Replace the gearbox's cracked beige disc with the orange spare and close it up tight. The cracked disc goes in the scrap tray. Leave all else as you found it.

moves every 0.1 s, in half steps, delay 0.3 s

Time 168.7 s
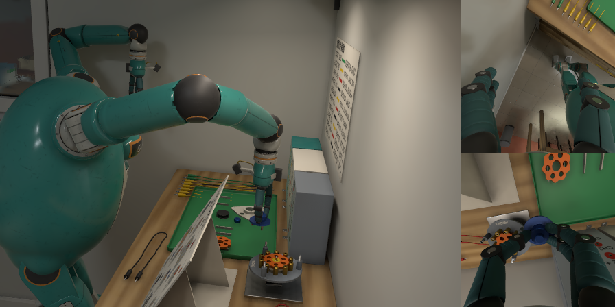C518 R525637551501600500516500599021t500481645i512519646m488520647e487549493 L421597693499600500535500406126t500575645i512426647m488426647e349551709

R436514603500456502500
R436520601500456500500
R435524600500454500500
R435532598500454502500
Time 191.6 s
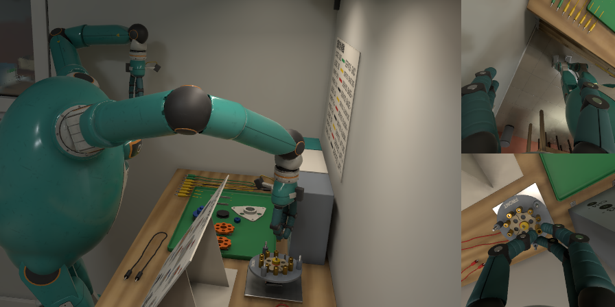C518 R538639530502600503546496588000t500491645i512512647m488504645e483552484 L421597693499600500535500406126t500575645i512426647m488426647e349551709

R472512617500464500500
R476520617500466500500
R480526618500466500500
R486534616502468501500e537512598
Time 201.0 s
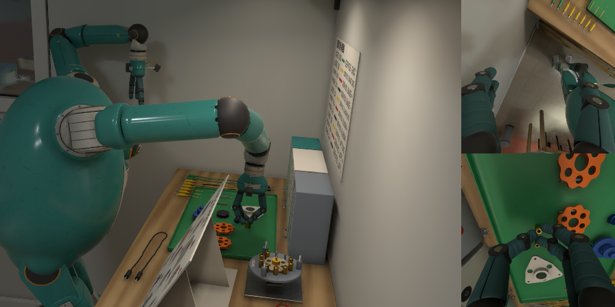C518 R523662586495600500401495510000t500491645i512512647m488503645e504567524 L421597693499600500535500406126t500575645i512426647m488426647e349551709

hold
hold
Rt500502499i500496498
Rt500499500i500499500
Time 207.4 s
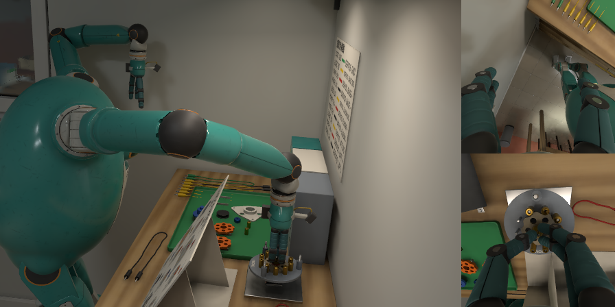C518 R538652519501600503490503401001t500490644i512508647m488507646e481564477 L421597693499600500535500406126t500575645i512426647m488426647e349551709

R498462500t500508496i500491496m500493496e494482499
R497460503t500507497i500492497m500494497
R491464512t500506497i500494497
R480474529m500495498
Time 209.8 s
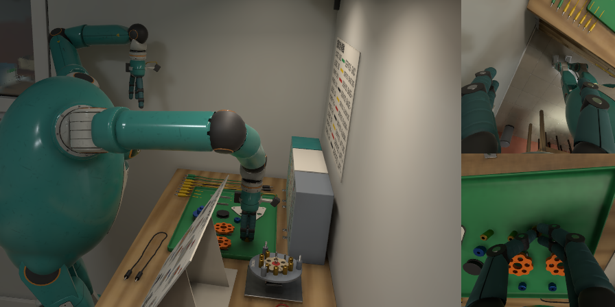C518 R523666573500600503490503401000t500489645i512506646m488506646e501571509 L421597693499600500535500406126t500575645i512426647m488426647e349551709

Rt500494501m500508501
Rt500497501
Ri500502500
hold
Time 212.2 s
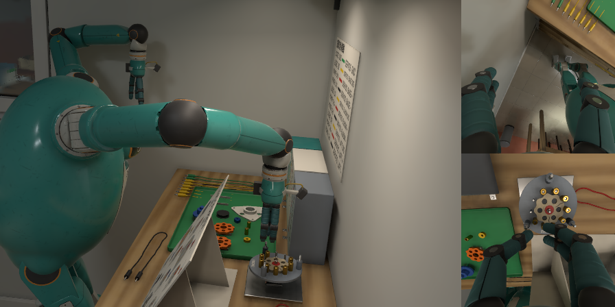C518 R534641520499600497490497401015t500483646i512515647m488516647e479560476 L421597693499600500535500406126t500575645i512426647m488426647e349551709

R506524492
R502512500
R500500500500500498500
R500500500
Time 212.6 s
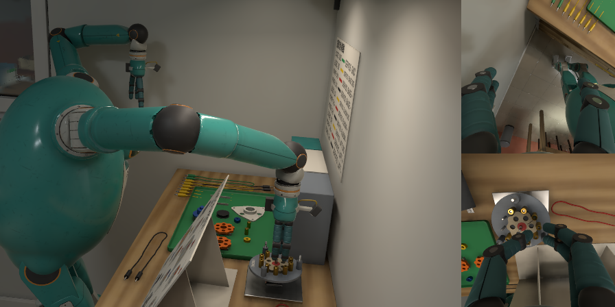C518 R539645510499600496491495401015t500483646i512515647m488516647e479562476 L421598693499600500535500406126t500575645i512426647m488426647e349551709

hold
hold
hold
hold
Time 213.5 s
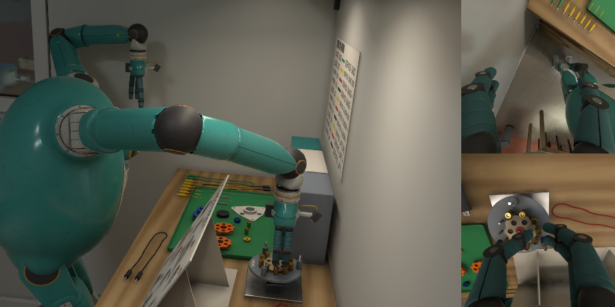C518 R539649510500600495491495401015t500483646i512515647m488516647e480563476 L421597693499600500535500406126t500575645i512426647m488426647e349551709

hold
hold
hold
Rt500505500i500495500m500495500
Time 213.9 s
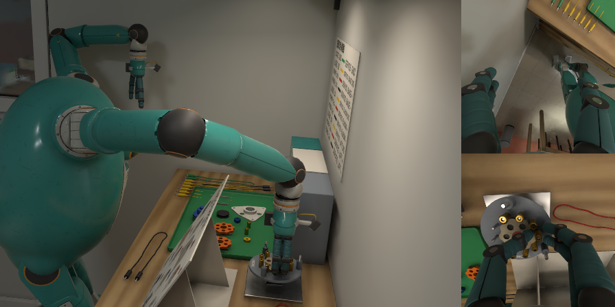C518 R539653510500600495491495401015t500483646i512515647m488516647e481564476 L421597693499600500535500406126t500575645i512426647m488426647e349551709

hold
Rt500506500i500495500m500495500
Rt500506500i500494500m500494500
Rt500501500i500495500m500499500
Ri500494500
Rt500504498i500499499m500496498
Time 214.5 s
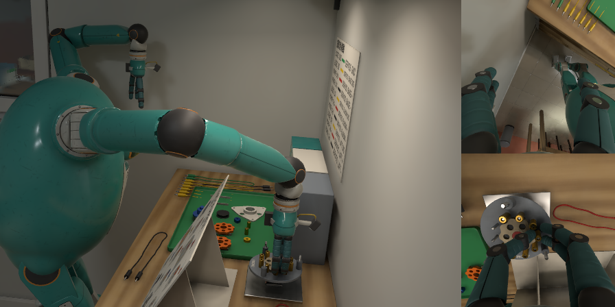C518 R539652510500600495491495401005t500488646i512510647m488512647e481564476 L421597693499600500535500406126t500575645i512426647m488426647e349551709

Rt500508497i500498498m500493497
Rt500509497i500498498
Rm500492497
R500488500
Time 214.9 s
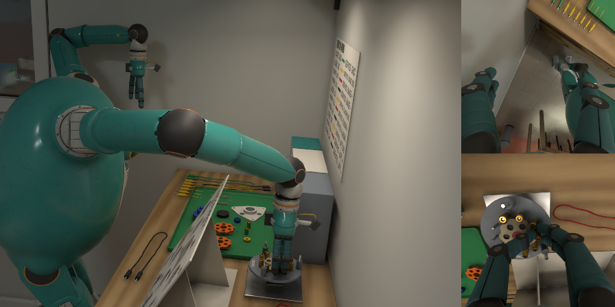C518 R539652510500600495491495401002t500489646i512506646m488512647e481564476 L421597693499600500535500406126t500575645i512426647m488426647e349551709

R500468500t500506497
R500454502
R501448504
R502458516
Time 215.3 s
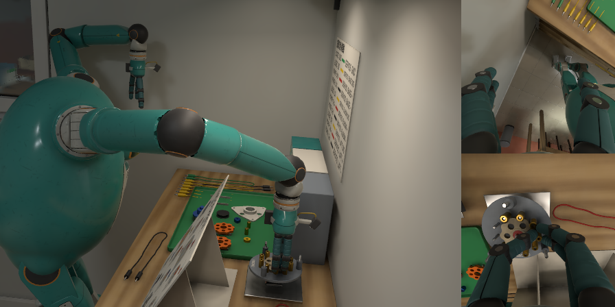C518 R539649510500600495491495401000t500491646i512505645m488512647e480563476 L421597693499600500535500406126t500575645i512426647m488426647e349551709

R502476534
R490490562500502500500
R471494587e520488526
R452498602500502500500
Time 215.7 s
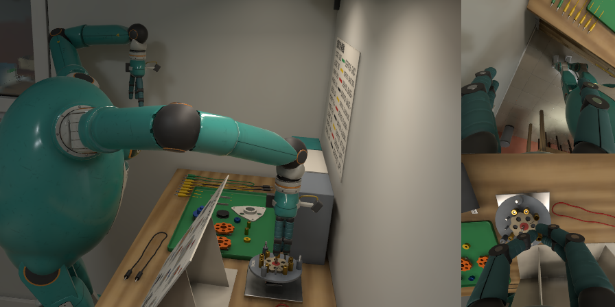C518 R539641514500600495491495401000t500491645i512504645m488512647e479561476 L421597693499600500535500406126t500575645i512426647m488426647e349551709

R441500608500504500500
R433508608
R429510607500502500500e531492544
R426514604500504502500e536492555
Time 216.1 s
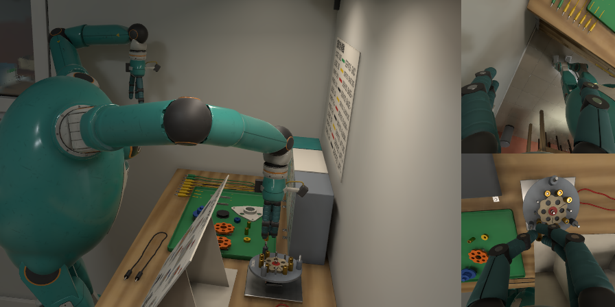C518 R530640535500600495488495401000t500491645i512504645m488512647e484559482 L421597693499600500535500406126t500575645i512426647m488426647e349551709

R424518604500504502500e537494563
R423526600500504500500
R422532596
R421546584500502502500
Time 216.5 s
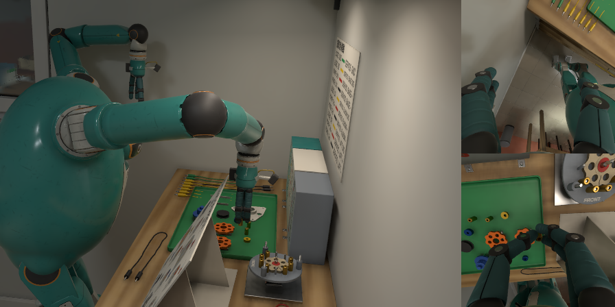C518 R513643558499600495486495401000t500491645i512504645m488512647e492558494 L421597693499600500535500406126t500575645i512426647m488426647e349551709

R427552573502504500500
R438560552e526528568
R457562527
R478554509
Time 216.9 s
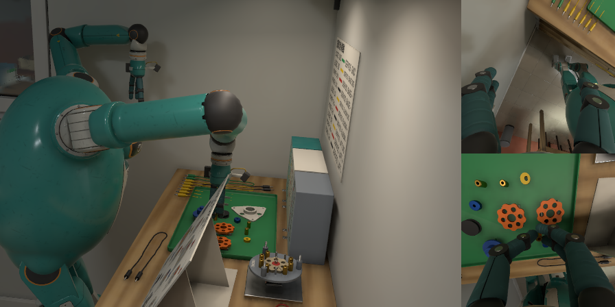C518 R496652577500600495484495401000t500491645i512504645m488512647e500562512 L421597694499600500535500406126t500575645i512426647m488426647e349551709

R492538502
R498524499
hold
hold
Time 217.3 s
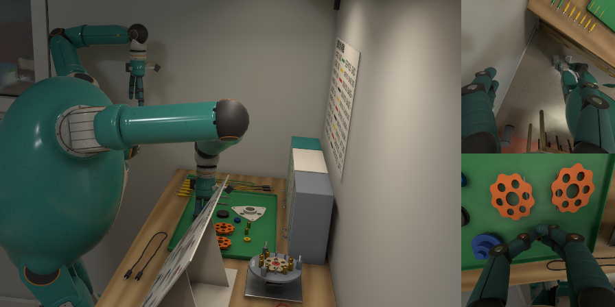C518 R490664580500600495483495401000t500491645i512504645m488512647e503568519 L421597693499600500535500406126t500575645i512426647m488426647e349551709

hold
Rt500502499m500496499
Rt500499500m500499500
Rt500499500i500502500m500501500
Rt500498500i500503500m500503500
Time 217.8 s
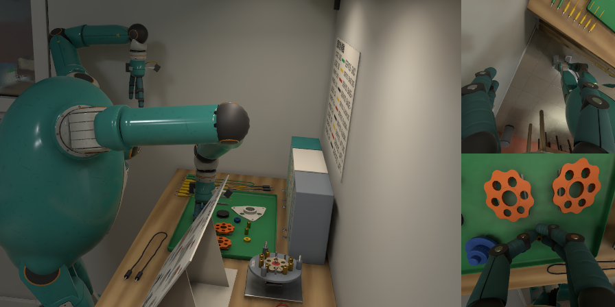C518 R490665580499600496483496401000t500491645i512504645m488512647e503569519 L421597693499600500535500406126t500575645i512426647m488426647e349551709

Rt500497499i500505500m500504499
Rt500495500i500508501m500505499
Ri500508501m500502499
hold
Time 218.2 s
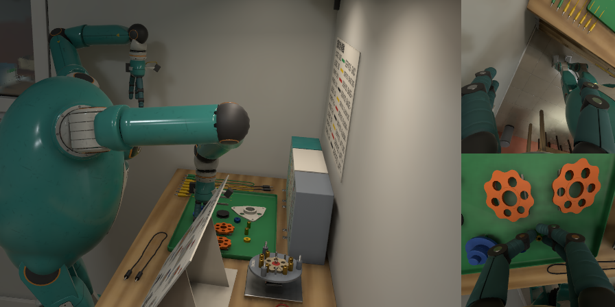C518 R490665580499600496484496401004t500489645i512506645m488514648e503569519 L421597693499600500535500406126t500575645i512426647m488426647e349551709

Rt500498500i500504501m500499500
hold
Rm500499500
hold
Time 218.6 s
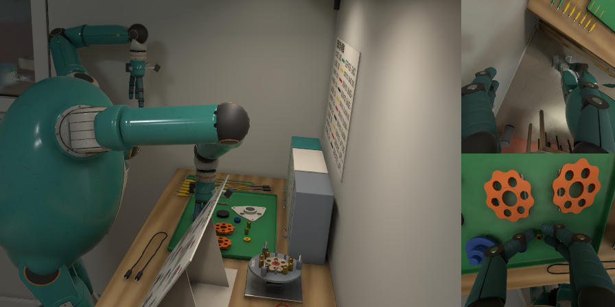C518 R490665580499600496484496401014t500484645i512514646m488517647e503569519 L421597693499600500535500406126t500575645i512426647m488426647e349551709

R500490500
R500474500
R500458500
R500448500
R500456500
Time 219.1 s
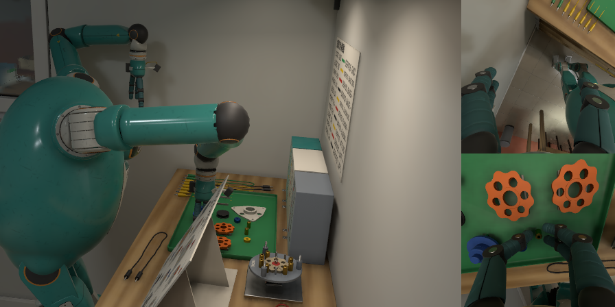C518 R490662580500600496484496401015t500483645i512515646m488516647e503567518 L421597693499600500535500406126t500575645i512426647m488426647e349551709

R500478500
hold
R500500500
hold
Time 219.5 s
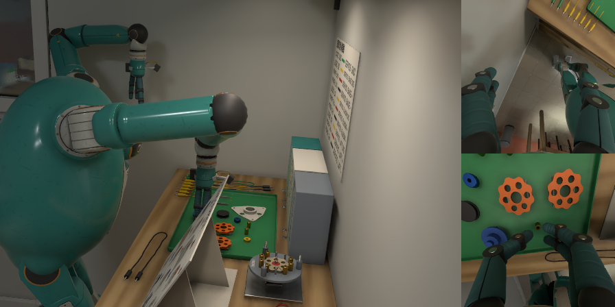C518 R490654580500600496483496401015t500483645i512515646m488516647e501562516 L421597693499600500535500406126t500575645i512426647m488426647e349551709

Rt500497501i500503501m500502501
Rt500483505i500517504m500516504
Rt500465506i500538505m500537505
Rt500450501i500550501m500549501
Rt500459497i500541497m500542497
Rt500472494i500527494m500527494
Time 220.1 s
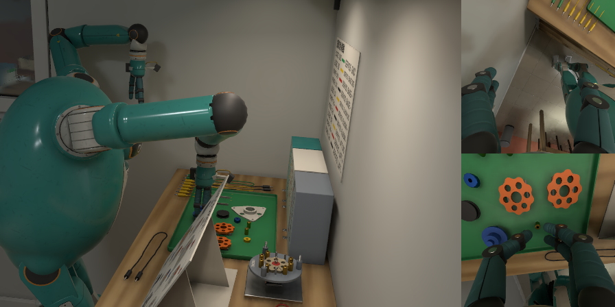C518 R490654580500600496483496401031t500475648i512523649m488523649e501562516 L421597693499600500535500406126t500575645i512426647m488426647e349551709

Ri500513496
hold
hold
R516484496500502500500t500508500i500492500m500492500
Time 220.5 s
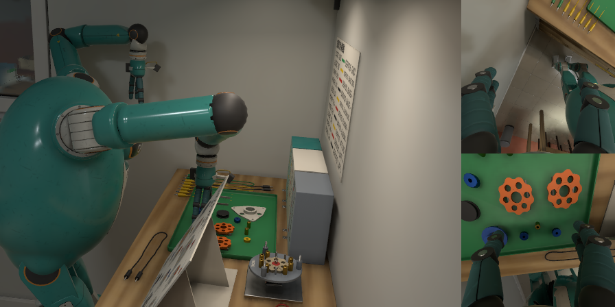C518 R490654580499600496483496401125t500428647i512570648m488570648e501562516 L421597693499600500535500406126t500575645i512426647m488426647e349551709

R536466487502502500500t500512500i500488500m500488500e488476474
R558460466504502499500i500489500m500489500
R573462442504502501500t500509499i500490499m500490499
R583468423504504501500t500507499i500490499m500489499
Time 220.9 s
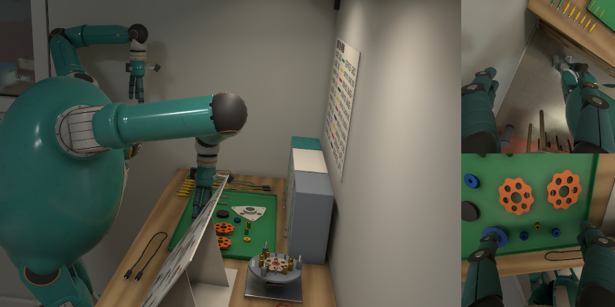C518 R492652580500600496483496402123t500429646i512569647m488569647e500560513 L421597694499600500535500406126t500575645i512426647m488426647e349551709

R586478412504504499500i500489500m500489500
R585484406504502499500t500506500i500488500m500488500e460498425
R582488403506502499500t500507500i500488497m500487495e460500435
R579492401506504499500t500508500i500488493m500488492e462504441
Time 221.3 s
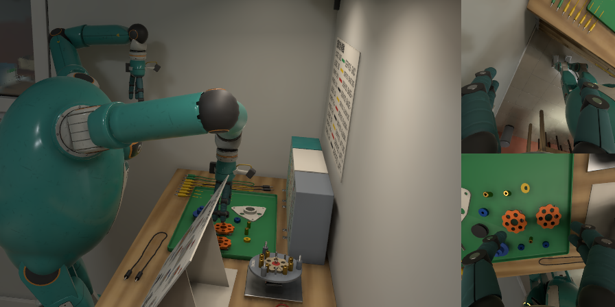C518 R509644566500600499481499402097t500441646i512555647m488555646e493559496 L421597693499600500535500406126t500575645i512426647m488426647e349551709

R576496396504504499500t500508500i500494497m500494495e469508454
R570498395503502497500t500509498i500496495m500497496
R564502395503502497500t500509495
R548504407504502499500i500500499m500500499
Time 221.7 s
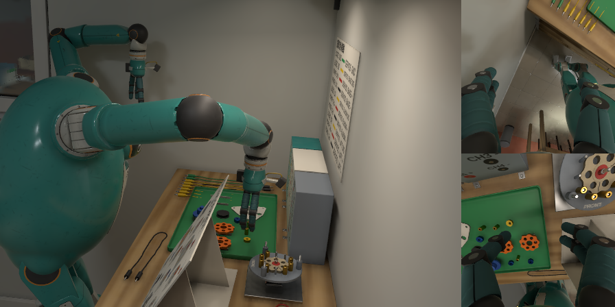C518 R527642545500600504478504402074t500449646i512540642m488539641e485559483 L421597693499600500535500406126t500575645i512426647m488426647e349551709

R529508423504502499500t500502501i500497498m500497499
R510516448t500499500i500500499m500501500
R499524469t500502498i500499500m500499500
R495532487t500505497i500499500m500498499
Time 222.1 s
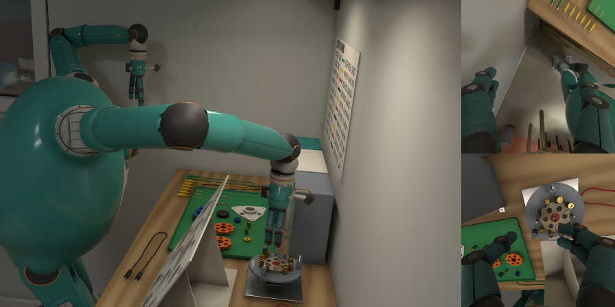C518 R539642523501600507477507403063t500459641i512539640m488538639e480562476 L421597693499600500535500406126t500575645i512426647m488426647e349551709

R497534497t500502497i500501500m500501500
R500524500t500500497
hold
Rt500500498
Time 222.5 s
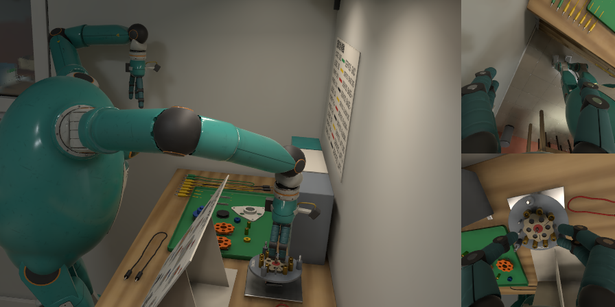C518 R539648517501600507476507403059t500461640i512537639m488536638e479563475 L421597693499600500535500406126t500575645i512426647m488426647e349551709

hold
hold
hold
hold
R500514500500502500500
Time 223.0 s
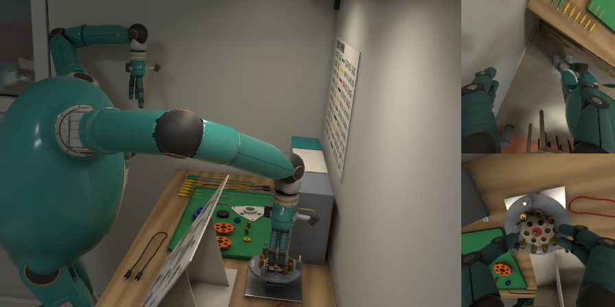C518 R539650517502600507476507403060t500461637i512538639m488538639e480564475 L421597693499600500535500406126t500575645i512426647m488426647e349551709

R500528500
R500528500500502500500
R500518500
R500512500
R500510500
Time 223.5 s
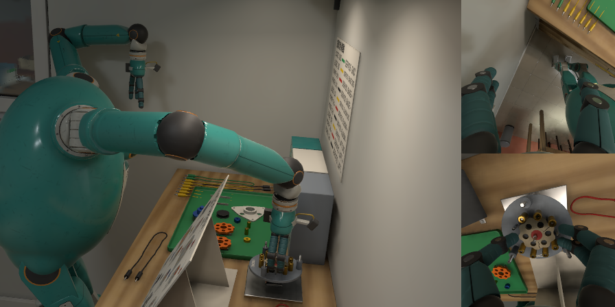C518 R539654517502600507475507403060t500461637i512538639m488538639e481565476 L421597693499600500535500406126t500575645i512426647m488426647e349551709

R500508500
hold
hold
R500506500t500504495i500495493m500495493
